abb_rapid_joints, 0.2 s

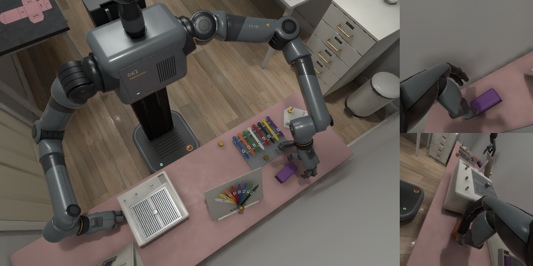R joints -12 44 14 107 80 -85 -66, 410 -406 50, 0 0 -100, 39 92 0, 43, tips 17 17 123, 26 76 125, 6 76 124, -13 40 67. L joints 58 75 -70 79 -110 42 -144, 651 345 128, 0 0 -100, -99 -13 0, 67, tips 16 -5 123, 27 -89 124, 6 -89 125, -13 -41 67. Torso joints 698. Base. Camera 612 -144 1043, -31 23 -92, 54 84 3
T_ROB_R: MoveAbsJ [-12.0,44.0,13.7,107.1,80.4,-85.4,-66.4], vmax, fine, tool0;
T_ROB_R: g_MoveTo 42.8;
T_ROB_R: Set_thumb [16.7,17.1,123.4];
T_ROB_R: Set_index [26.2,76.3,124.6];
T_ROB_R: Set_middle [5.6,76.4,124.4];
T_ROB_R: Set_ring [-13.1,40.2,67.2];
T_ROB_L: MoveAbsJ [58.3,74.9,-70.4,79.5,-109.5,41.6,-144.2], vmax, fine, tool0;
T_ROB_L: g_MoveTo 67.0;
T_ROB_L: Set_thumb [16.4,-5.2,123.0];
T_ROB_L: Set_index [27.4,-88.7,124.4];
T_ROB_L: Set_middle [5.6,-88.7,124.6];
T_ROB_L: Set_ring [-13.1,-40.5,66.6];
Set_torso [698.1];
Set_base [0.0,0.0,0.0];

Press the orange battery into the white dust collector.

T_ROB_R: MoveAbsJ [-11.9,43.7,13.2,106.4,80.0,-84.9,-67.0], vmax, fine, tool0;
T_ROB_R: g_MoveTo 43.1;
T_ROB_R: Set_thumb [16.7,17.0,123.1];
T_ROB_R: Set_index [26.1,76.4,124.4];
T_ROB_R: Set_middle [5.6,76.5,124.3];
T_ROB_R: Set_ring [-13.1,40.2,67.3];
T_ROB_L: g_MoveTo 67.1;
T_ROB_L: Set_thumb [16.5,-5.1,123.0];
T_ROB_L: Set_index [27.2,-88.9,124.4];
T_ROB_L: Set_middle [5.6,-88.9,124.6];
T_ROB_L: Set_ring [-13.3,-40.4,66.1];
